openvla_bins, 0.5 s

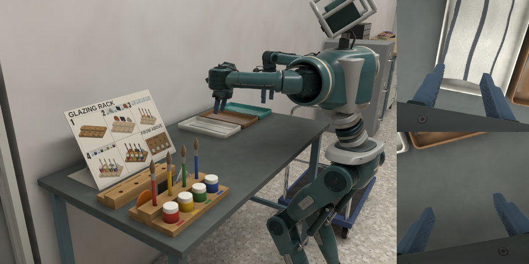R 350 -167 1751, 1 94 35, 59 -28 76, 80. L 101 -107 1684, -17 87 46, 59 -29 76, 49. Base. Camera 614, -1 -94 -35

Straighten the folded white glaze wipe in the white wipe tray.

128 128 128 128 128 128 186 152 135 78 117 134 114 143 128 128 128
